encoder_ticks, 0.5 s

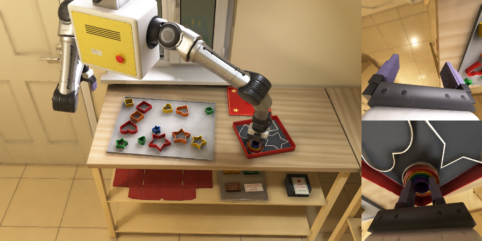R joints -34 73 -23 83 75 -33 -3, 166 -622 43, 0 0 -100, 5 -100 0, 34. L joints -42 -9 25 138 10 -96 -24, 111 324 148, 0 0 -100, 0 -100 0, 94. Torso joints 653. Base. Camera -1067 -747 1319, 66 29 -69, 40 -92 0
1667,2878,1790,2990,2900,1676,2008,34,1573,1945,2332,3619,2163,951,1781,94,653,0,0,2048

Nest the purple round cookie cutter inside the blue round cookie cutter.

1670,2873,1788,2985,2899,1676,2005,44,1573,1945,2332,3619,2163,951,1781,94,653,0,0,2048
